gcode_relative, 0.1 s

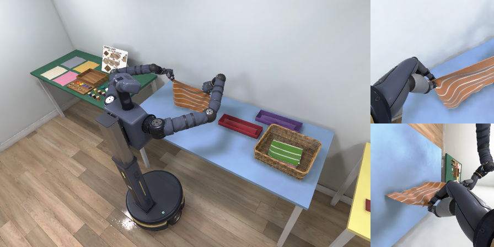R 651 -195 276, 52 28 -81, -63 77 -14, 0, tips 11 40 125, 17 51 126, 6 45 63, -11 43 56, -22 42 51. L 638 166 285, 18 -25 -95, -98 -4 -17, 0, tips 13 -40 125, 17 -51 126, 7 -45 63, -10 -43 56, -22 -42 51. Base. Camera -529 -1050 1336, 52 51 -69, 63 -77 -10

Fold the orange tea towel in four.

T1 G91 G1 X-7.1 Y-0.4 Z-5.2
T2 G91 G1 X-7.2 Y-0.3 Z-5.4
